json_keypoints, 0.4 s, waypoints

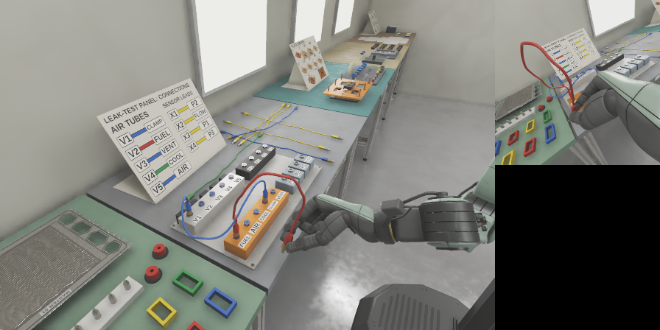R 462 448 984, 57 59 -57, 72 -69 0, 0, tips 20 43 149, 22 69 150, 8 54 76, -14 52 67. Base. Camera 330 808 1410, 45 -70 -55, -85 -53 -2
{"arm": {"points": [394.2, 376.6, 1052.5, 454.8, 454.5, 983.5, 469.3, 440.7, 983.5], "thumb": [20.3, 43.4, 148.6], "index": [21.5, 68.9, 150.3], "middle": [8.1, 54.2, 76.1], "ring": [-13.5, 51.7, 67.2]}, "base": [0.0, 0.0, 0.000]}

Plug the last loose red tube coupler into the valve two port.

{"arm": {"points": [474.2, 356.6, 1174.0, 535.0, 434.5, 1105.1, 549.4, 420.6, 1105.0], "thumb": [26.3, 70.6, 138.4], "index": [26.5, 41.9, 138.3], "middle": [8.0, 53.7, 76.2], "ring": [-13.5, 51.8, 67.1]}, "base": [-0.1, 0.0, 0.000]}
